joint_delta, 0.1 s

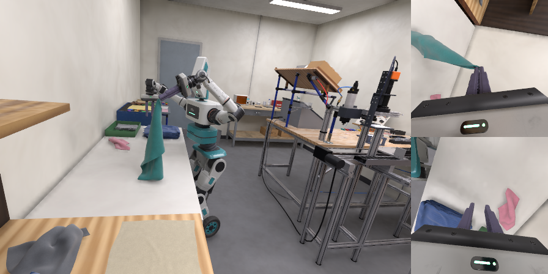R joints 122 41 -97 96 -65 101 -34, 440 -197 1093, 0 0 -100, 100 0 0, 32. L joints 136 70 -91 96 90 -74 -45, 556 380 1312, 86 -11 -50, 51 33 79, 3. Torso joints 332. Base. Camera 964 1470 1455, -53 -80 -29, -85 52 9

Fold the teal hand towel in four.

L500500500501499501500498 B500500500
